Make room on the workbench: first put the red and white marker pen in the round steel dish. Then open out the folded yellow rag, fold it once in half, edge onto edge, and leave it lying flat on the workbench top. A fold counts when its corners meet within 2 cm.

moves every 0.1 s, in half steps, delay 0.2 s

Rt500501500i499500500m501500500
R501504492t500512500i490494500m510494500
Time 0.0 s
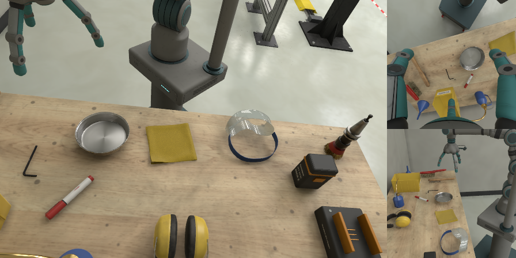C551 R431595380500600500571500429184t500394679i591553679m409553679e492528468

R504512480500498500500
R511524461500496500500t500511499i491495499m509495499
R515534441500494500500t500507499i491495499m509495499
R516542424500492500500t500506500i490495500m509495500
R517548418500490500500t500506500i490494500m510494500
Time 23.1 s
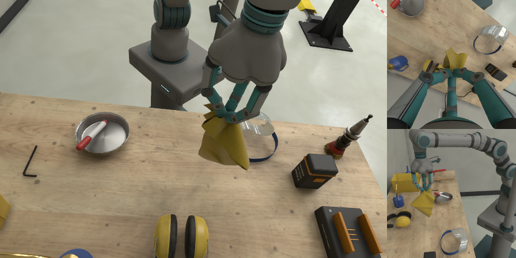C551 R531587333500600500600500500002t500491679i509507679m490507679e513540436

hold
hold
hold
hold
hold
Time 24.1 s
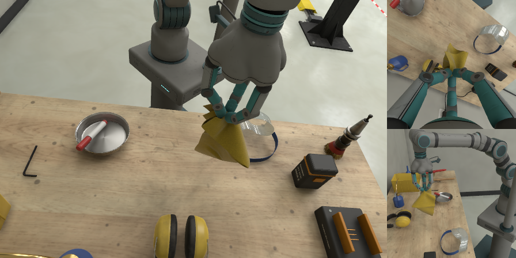C551 R531587333500600500600500500002t500491679i509507679m490507679e513540436

hold
hold
hold
hold
hold
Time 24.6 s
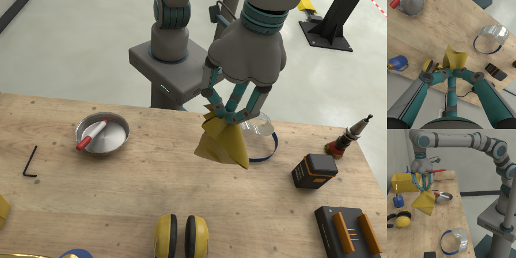C551 R531587333500600500600500500002t500491679i509507679m490507679e513540436

hold
hold
hold
hold
hold
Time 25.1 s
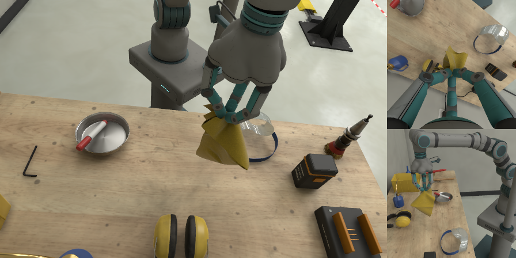C551 R531587333500600500600500500002t500491679i509507679m490507679e513540436

hold
hold
hold
hold
hold
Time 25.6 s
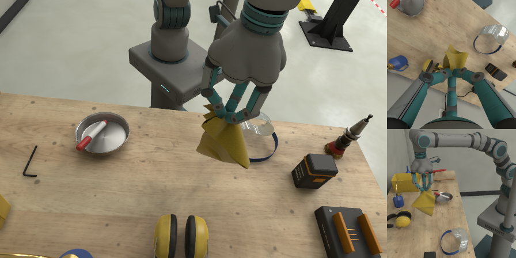C551 R531587333500600500600500500002t500491679i509507679m490507679e513540436

hold
hold
hold
hold
hold
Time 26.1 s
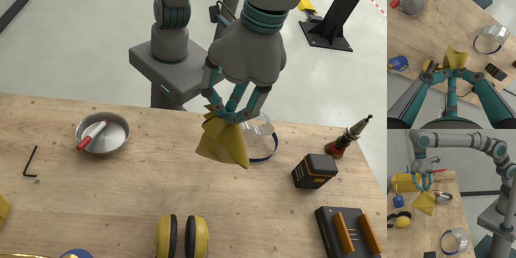C551 R531587333500600500600500500002t500491679i509507679m490507679e513540436

hold
hold
hold
hold
hold
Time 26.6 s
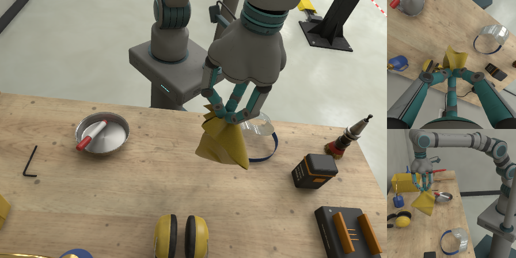C551 R531587333500600500600500500002t500491679i509507679m490507679e513540436

hold
hold
hold
hold
hold
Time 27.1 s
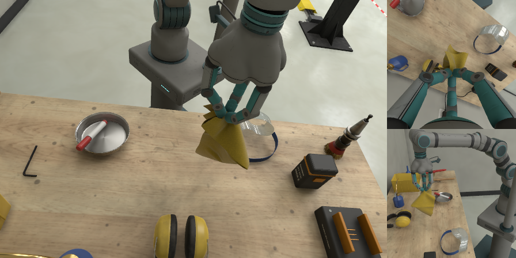C551 R531587333500600500600500500002t500491679i509507679m490507679e513540436

hold
hold
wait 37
R498492504
R495454516
R495412533
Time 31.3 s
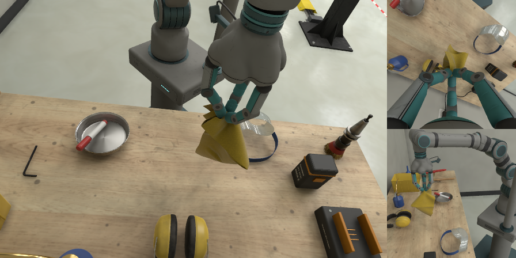C551 R530587333500600500600500500002t500491679i509507679m490507679e513540436

R493382541
R491390539
R495482516
R503588490
R506644477
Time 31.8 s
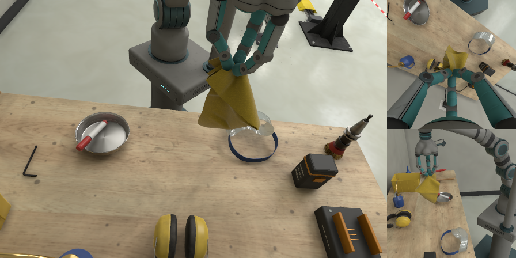C551 R529569340500600500600500500002t500491679i508507679m490507679e513538439

R504642478
R503572484
R501448492
R500380498
R500426500
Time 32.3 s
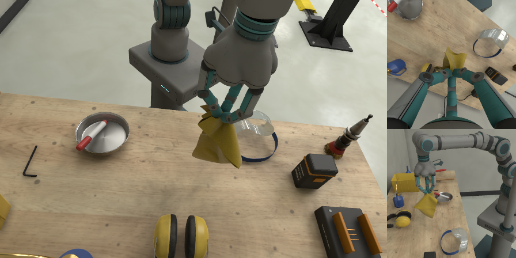C551 R530585336500600500600500500002t500491679i508507679m490507679e512538439

hold
R500502500
hold
hold
hold
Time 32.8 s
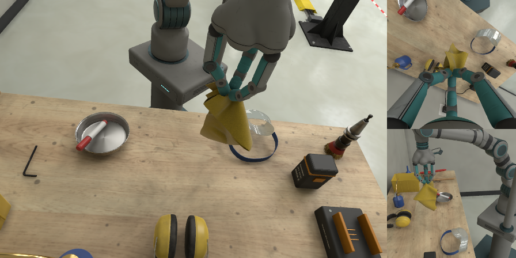C551 R530576336500600500600500500002t500491679i508507679m490507679e513539437

hold
hold
hold
hold
hold
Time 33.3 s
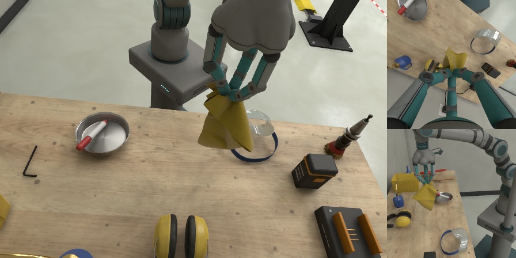C551 R530576336500600500600500500002t500491679i508507679m490507679e513539436

hold
R490504499
R478510498
R460516497
R446522496
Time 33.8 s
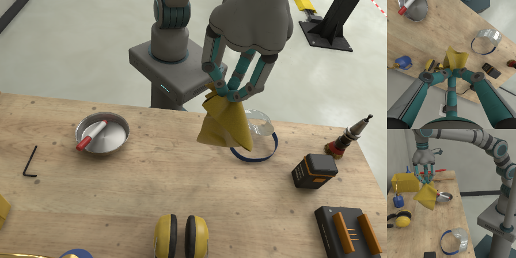C551 R527577336500600500600500500002t500491679i508507679m490507679e512539437

R431530494
R419534493
R415538491
R415540493
R417544493500498500500
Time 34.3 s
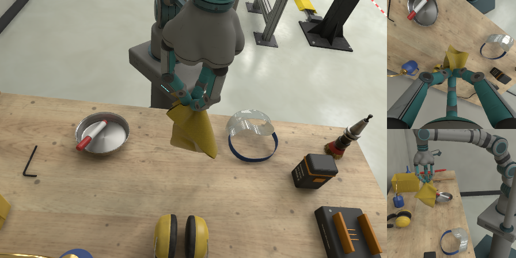C551 R506587334500600500600500500002t500491679i508507679m490507679e506537439

R421550494
R427560496
R436564497
R456570498498500504500
R484570497498500506500
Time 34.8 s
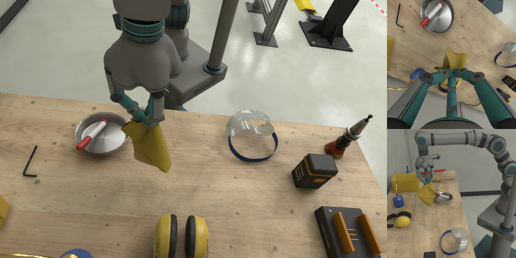C551 R486603333501600501600499501002t500491679i508507679m490507679e500537438

R520560500499500508500
R548548500499500510500
R560540501499500510500
R564540501499500508500
R564538501499500508500
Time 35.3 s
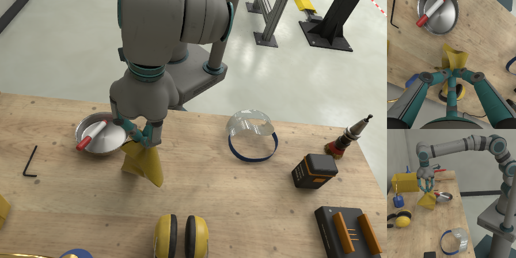C551 R493617332494600500600506501002t500491679i508507679m490507679e503538439

R562540501501500508500
R560540501501500508500
R558540501499500510500
R558538501499500510500
R556538501499500512500
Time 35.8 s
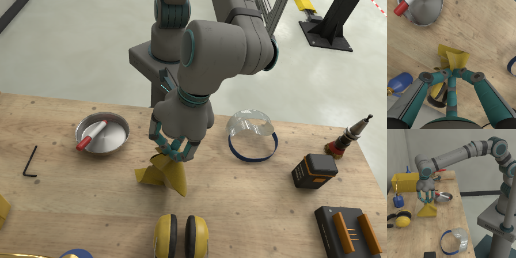C551 R510627333485599500599515501002t500491679i508507679m490507679e509540438

R554536502499500514500
R554536502499500514500
R554538500499500512500
R554538500499500512500
R554534500499500512500
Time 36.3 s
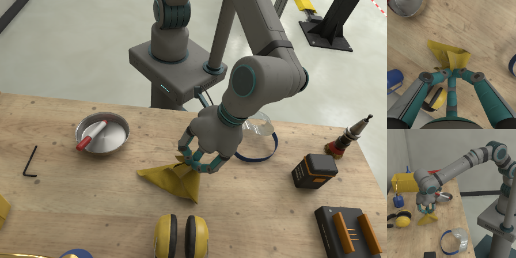C551 R526639333471596500596529501002t500491679i508507679m490507679e518544434

R550532502501500512500
R538526501501500510500
R526518500498500506500
R512508501
hold
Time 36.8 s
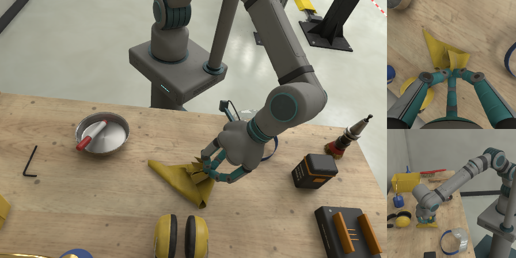C551 R536646333463593500593537500002t500491679i508507679m490507679e526550430

R500500500
hold
hold
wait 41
R490496497502500498500
R477492492501500492500
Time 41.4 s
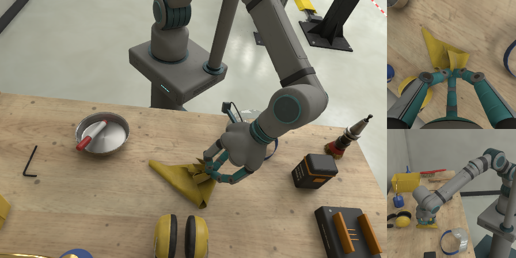C551 R536646333463593500593537501002t500491679i508507679m490507679e526550430

R463488487501500484500
R450486482500500478500
R438486481500500476500
R432486479500500474500
R430492480500502476500
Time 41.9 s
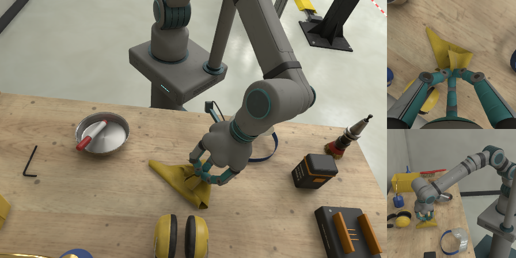C551 R526643329478597500597522501002t500491679i508507679m490507679e518547430

R428500480500502480500
R430512482501500484500
R432520483499500490500
R435526487499500492500
R439528491499500492500
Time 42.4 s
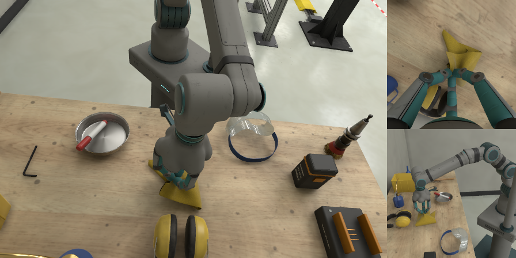C551 R506646324496600500600504500002t500491679i508507679m490507679e508547427

R447528492
R457526495500500498500
R464528499
R466528501
R472524502
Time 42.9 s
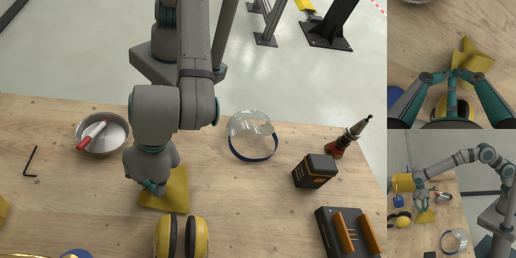C551 R493653322500600501600500500002t500491679i508507679m490507679e503549423

R480518504
R490510503
hold
hold
hold
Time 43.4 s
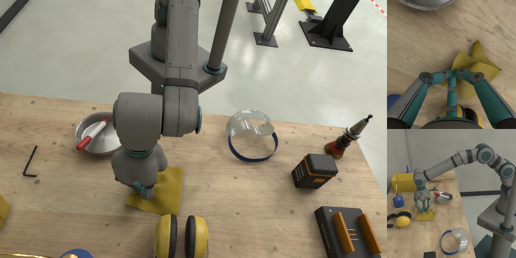C551 R489657323500600500600500500002t500491679i508507679m490507679e501550423

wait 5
Ri471481476
Rt500517488i479485482m522486482
Rt500498496i498496494m504496494
Rt500483500i513505499m489505499
Rt500482500i516507500m487508500
Rt500483501i517509502m485510502
Rt500494500i508504502m492505502
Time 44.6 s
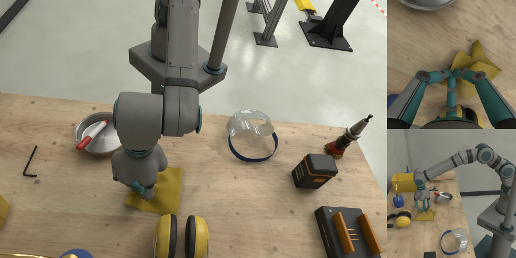C551 R489657323500600500600500500012t500482678i513508676m487507676e501550423

Rt500499500i502501501m498501501
Rt500502501
Rt500502500
Rt500501500i499500500
hold
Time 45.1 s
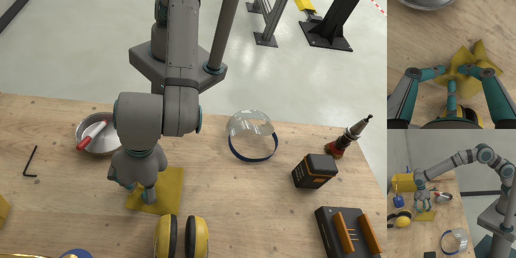C551 R489657323500600500600500500035t500473679i524514679m476514679e501550423

hold
R496484500
R492464499
R488440499
R486430501
R490438505t500504499i496497498m504497498
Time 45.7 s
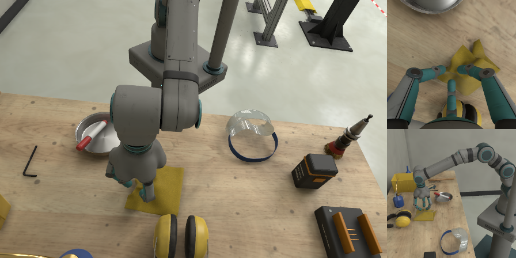C551 R488650323500600500600500500034t500473679i523514679m477514679e500548424

R495458508500500498500t500501500i500499500m500499500
R498480506t500503499i497498499m504498499
Rt500499501i501501501m499501501
R500500500
hold
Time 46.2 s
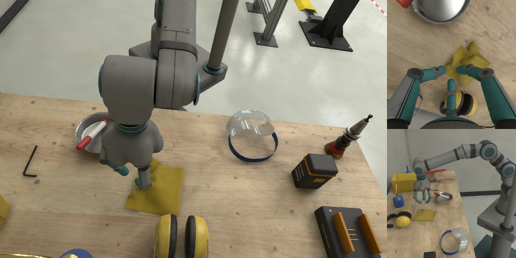C551 R486640324500600500600500500029t500475679i521512678m479512678e500545427

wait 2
R504514504
R511532507500498502500
R517554513500494502500
R519566514500494500500
R513562513
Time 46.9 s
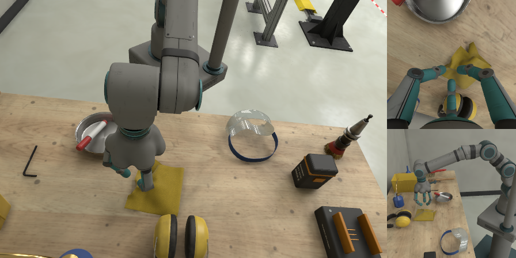C551 R488646325500600500600500502031t500474679i522513679m478513679e501546427

R507544507
R504522502
hold
hold
hold
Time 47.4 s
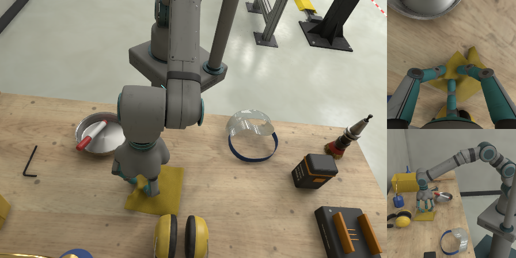C551 R491657327500600500600500503031t500474679i522513679m478513679e501548426

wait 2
R498502500
R498506500
R500508500500498500500
R500508500
R500508500
R500508500
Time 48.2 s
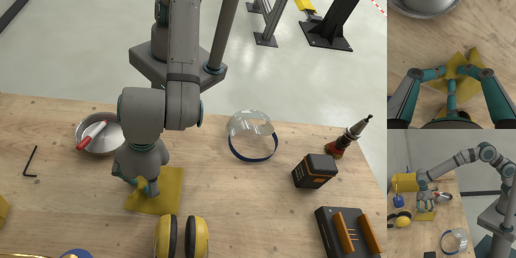C551 R490658327500600500600500504031t500474679i522513679m478513678e501548426

R498510502
R498512502500500500500
R500500502m498500502
R500498502m497500502
hold
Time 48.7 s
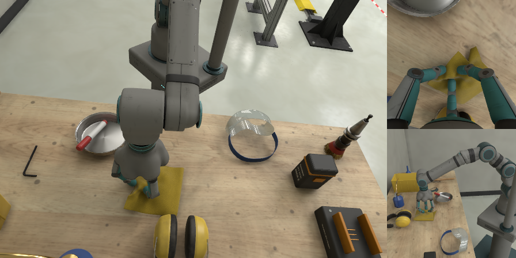C551 R490658327500600500600500504031t500474679i522513678m479513678e501548426

hold
Rm497500501
hold
R500502502t500506499i496498500m503497500
Rm504498500
R500504500t500506500i496498500m504498500
Rt500504500i496497500m504498500
Rt500504500i496497500m504498500
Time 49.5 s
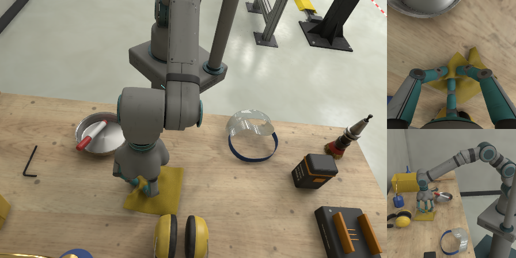C551 R490658327500600500600500504023t500480679i519511679m481511679e501548426

R500504502t500505500i496497500
Rt500505500i495497500m504498500
Rt500505500i495498500m504498500
Rt500505500i495498500m504498500
R498506502t500506500i494497500m504497500
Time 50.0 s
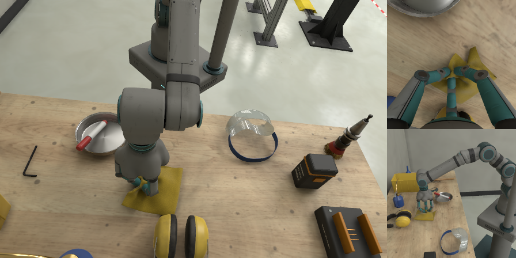C551 R490658327500600499600500504012t500486679i514508679m485509679e501548426

R498506502t500506499i494497499m505497499
Rt500507499i498499499m505497500
R500506502t500507499m501499499
Rt500510495i487492493m511493494
R500506502t500519488i475485484m522486484
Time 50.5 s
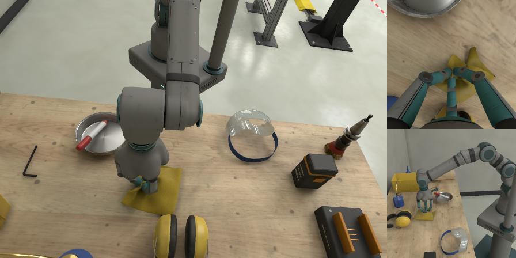C551 R490658327500600499600500504006t500491681i512508680m488508680e501548426

R500504502t500526482i466480474m532481475
Ri467480473
hold
R500506502
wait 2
R502490502
R506480502
R510470501
R510464501
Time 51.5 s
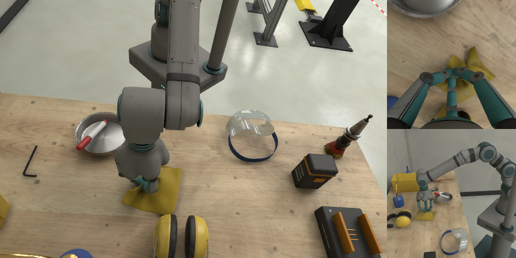C551 R491657327500600500600500504002t500491680i510506680m490507679e501547427

R510462499500502500500
R508470499
R504484500
Ri468481474
hold
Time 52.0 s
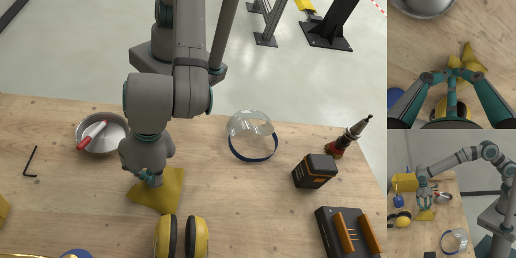C551 R493648327500600500600500503002t500491680i510506680m490507679e502545429

R500498500
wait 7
R500498500
R504488500
R508474501
R514456503
